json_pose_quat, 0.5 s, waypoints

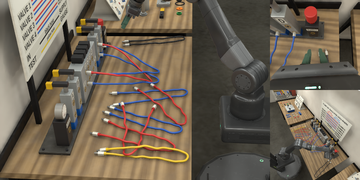R 661 -401 134, 48 7 -87, 15 -99 0, 26. Base. Camera 302 1563 1025, 13 -83 -54, -99 -13 -5
{"arm": {"position": [0.661, -0.401, 0.134], "rotation": [0.018, -0.965, -0.074, -0.250], "gripper": 0.026}, "base": [0.000, 0.000, 0.000]}

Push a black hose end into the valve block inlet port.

{"arm": {"position": [0.648, -0.428, 0.089], "rotation": [0.023, -0.961, -0.091, -0.260]}, "base": [0.000, 0.000, -0.001]}
